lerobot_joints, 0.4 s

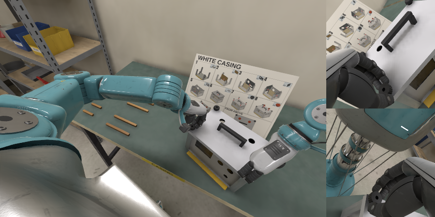R joints 77 22 -81 86 111 -90 -87, 382 -54 1011, 1 0 -100, -86 50 -1, 16, tips 15 31 124, 24 63 125, 6 61 124. L joints 56 53 -63 131 41 -76 51, 421 167 1010, -1 0 -100, -94 35 1, 18, tips 15 -30 125, 24 -63 125, 6 -63 125. Torso joints 384. Base. Head 39 47. Camera 106 50 1441, 54 43 -73, 63 -78 0
{"right_j1.pos": 77.5, "right_j2.pos": 22.1, "right_j3.pos": -80.5, "right_j4.pos": 86.3, "right_j5.pos": 110.8, "right_j6.pos": -89.7, "right_j7.pos": -86.6, "right_grip.pos": 17, "right_thumb_x.pos": 14.8, "right_thumb_y.pos": 30.6, "right_thumb_z.pos": 123.8, "right_index_x.pos": 23.7, "right_index_y.pos": 62.8, "right_index_z.pos": 124.8, "right_middle_x.pos": 6.2, "right_middle_y.pos": 61.3, "right_middle_z.pos": 124.2, "left_j1.pos": 55.5, "left_j2.pos": 53.3, "left_j3.pos": -63.2, "left_j4.pos": 130.5, "left_j5.pos": 41.4, "left_j6.pos": -76.0, "left_j7.pos": 50.8, "left_grip.pos": 18, "left_thumb_x.pos": 15.2, "left_thumb_y.pos": -30.2, "left_thumb_z.pos": 124.6, "left_index_x.pos": 23.5, "left_index_y.pos": -63.2, "left_index_z.pos": 125.1, "left_middle_x.pos": 6.1, "left_middle_y.pos": -62.8, "left_middle_z.pos": 124.9, "t1.pos": 384.3, "forward.pos": 0.0, "left.pos": 0.0, "turn_left.pos": 0.0, "pan.pos": 38.8, "tilt.pos": 46.5}

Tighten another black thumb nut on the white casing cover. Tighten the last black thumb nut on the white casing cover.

{"right_j1.pos": 74.2, "right_j2.pos": 37.1, "right_j3.pos": -80.0, "right_j4.pos": 107.1, "right_j5.pos": 96.6, "right_j6.pos": -62.5, "right_j7.pos": -39.1, "right_grip.pos": 1, "right_thumb_x.pos": 18.9, "right_thumb_y.pos": 57.0, "right_thumb_z.pos": 113.8, "right_index_x.pos": 22.0, "right_index_y.pos": 50.6, "right_index_z.pos": 120.7, "right_middle_x.pos": 5.2, "right_middle_y.pos": 49.3, "right_middle_z.pos": 119.2, "left_j1.pos": 63.0, "left_j2.pos": 56.8, "left_j3.pos": -67.1, "left_j4.pos": 115.1, "left_j5.pos": 82.9, "left_j6.pos": -57.8, "left_j7.pos": -15.9, "left_grip.pos": 2, "left_thumb_x.pos": 15.8, "left_thumb_y.pos": -50.8, "left_thumb_z.pos": 118.4, "left_index_x.pos": 22.7, "left_index_y.pos": -56.2, "left_index_z.pos": 122.5, "left_middle_x.pos": 6.1, "left_middle_y.pos": -54.9, "left_middle_z.pos": 121.7, "t1.pos": 385.0, "forward.pos": 0.1, "left.pos": 0.0, "turn_left.pos": 0.0, "pan.pos": 38.7, "tilt.pos": 46.5}
